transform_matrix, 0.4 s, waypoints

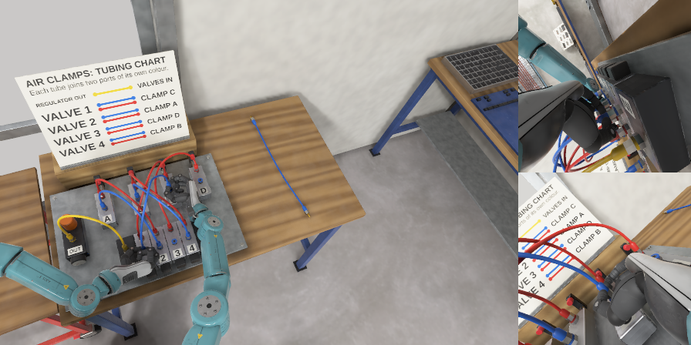R 747 -21 79, 9 99 -14, 99 -10 -8, 0, tips 19 36 105, 18 58 107, 7 45 63. L 536 -25 80, 91 18 -37, -18 98 3, 0, tips 18 -36 106, 19 -58 108, 7 -45 63. Base. Camera 256 -300 1125, 51 -1 -86, 19 -97 12
right matrix: 0.096 0.991 0.091 0.747 0.136 -0.103 0.985 -0.021 0.986 -0.082 -0.145 0.079; gripper: 0.000; thumb: 0.019 0.036 0.105; index: 0.018 0.058 0.107; middle: 0.007 0.045 0.063
left matrix: -0.369 -0.185 0.911 0.536 -0.042 0.982 0.182 -0.025 -0.928 0.029 -0.370 0.080; gripper: 0.000; thumb: 0.018 -0.036 0.106; index: 0.019 -0.058 0.108; middle: 0.007 -0.045 0.063
base: 0.000 0.000 0.000

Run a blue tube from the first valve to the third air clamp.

right matrix: 0.108 0.990 0.094 0.747 0.144 -0.109 0.984 -0.024 0.984 -0.092 -0.155 0.079; gripper: 0.001; thumb: 0.020 0.053 0.096; index: 0.023 0.040 0.095
left matrix: -0.375 -0.183 0.909 0.536 -0.037 0.982 0.183 -0.024 -0.926 0.035 -0.375 0.079; thumb: 0.020 -0.054 0.096; index: 0.022 -0.039 0.093
